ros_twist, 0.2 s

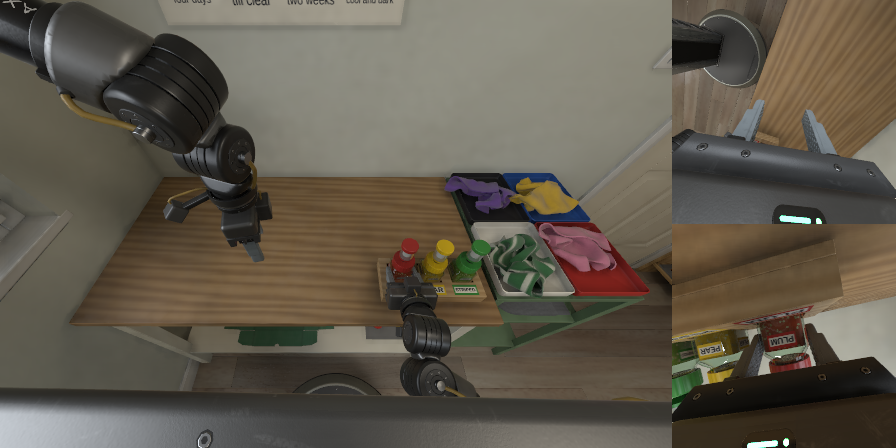R 444 -173 65, 90 1 -44, -1 100 0, 58. L 389 159 284, 0 0 -100, 97 23 0, 54. Base. Camera 126 1 679, 62 1 -79, 2 -100 0

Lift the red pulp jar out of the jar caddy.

right_twist: {linear: {x: -0.004, y: -0.001, z: 0.069}, angular: {x: 0.00, y: 0.00, z: 0.00}}
right_gripper: {position: 0.045}
left_twist: {linear: {x: 0.000, y: 0.000, z: 0.000}, angular: {x: 0.00, y: 0.00, z: 0.00}}
left_gripper: {position: 0.054}
cmd_vel: {linear: {x: 0.000, y: 0.000}, angular: {z: 0.00}}
